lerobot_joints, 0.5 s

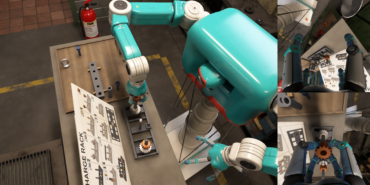R joints 87 48 -72 109 -85 89 141, 413 -131 150, 0 1 -100, -46 89 1, 30, tips 0 -22 123, 22 0 122, 0 21 123, -21 0 123. L joints 123 88 -119 137 -74 45 134, 351 231 189, 18 -36 -92, 33 90 -28, 126, tips 0 73 123, 73 0 123, 0 -73 123, -73 0 123. Torso joints 453. Camera 699 290 1005, -31 -43 -85, -85 53 3
{"right_j1.pos": 86.7, "right_j2.pos": 48.0, "right_j3.pos": -72.2, "right_j4.pos": 109.0, "right_j5.pos": -84.8, "right_j6.pos": 88.8, "right_j7.pos": 141.3, "right_grip.pos": 24, "right_thumb_x.pos": 0.0, "right_thumb_y.pos": -22.4, "right_thumb_z.pos": 122.6, "right_index_x.pos": 22.0, "right_index_y.pos": 0.0, "right_index_z.pos": 122.4, "right_middle_x.pos": 0.0, "right_middle_y.pos": 21.2, "right_middle_z.pos": 122.6, "right_ring_x.pos": -21.5, "right_ring_y.pos": 0.0, "right_ring_z.pos": 122.6, "left_j1.pos": 122.7, "left_j2.pos": 88.3, "left_j3.pos": -119.2, "left_j4.pos": 137.5, "left_j5.pos": -74.1, "left_j6.pos": 44.5, "left_j7.pos": 133.7, "left_grip.pos": 100, "left_thumb_x.pos": 0.0, "left_thumb_y.pos": 72.7, "left_thumb_z.pos": 123.1, "left_index_x.pos": 72.8, "left_index_y.pos": 0.0, "left_index_z.pos": 123.1, "left_middle_x.pos": 0.0, "left_middle_y.pos": -72.8, "left_middle_z.pos": 123.1, "left_ring_x.pos": -72.8, "left_ring_y.pos": 0.0, "left_ring_z.pos": 123.1, "t1.pos": 453.1}

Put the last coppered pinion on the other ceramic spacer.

{"right_j1.pos": 86.1, "right_j2.pos": 47.7, "right_j3.pos": -72.9, "right_j4.pos": 109.2, "right_j5.pos": -86.0, "right_j6.pos": 88.4, "right_j7.pos": 141.5, "right_grip.pos": 12, "right_thumb_x.pos": 0.0, "right_thumb_y.pos": -2.7, "right_thumb_z.pos": 112.6, "right_index_x.pos": -4.0, "right_index_y.pos": 2.0, "right_index_z.pos": 108.4, "right_middle_x.pos": 1.0, "right_middle_y.pos": -6.8, "right_middle_z.pos": 106.6, "right_ring_x.pos": 6.5, "right_ring_y.pos": 2.0, "right_ring_z.pos": 106.6, "left_j1.pos": 122.7, "left_j2.pos": 88.3, "left_j3.pos": -119.2, "left_j4.pos": 137.5, "left_j5.pos": -74.1, "left_j6.pos": 44.5, "left_j7.pos": 133.7, "left_grip.pos": 100, "left_thumb_x.pos": 0.0, "left_thumb_y.pos": 72.7, "left_thumb_z.pos": 123.1, "left_index_x.pos": 72.8, "left_index_y.pos": 0.0, "left_index_z.pos": 123.1, "left_middle_x.pos": 0.0, "left_middle_y.pos": -72.8, "left_middle_z.pos": 123.1, "left_ring_x.pos": -72.8, "left_ring_y.pos": 0.0, "left_ring_z.pos": 123.1, "t1.pos": 453.2}
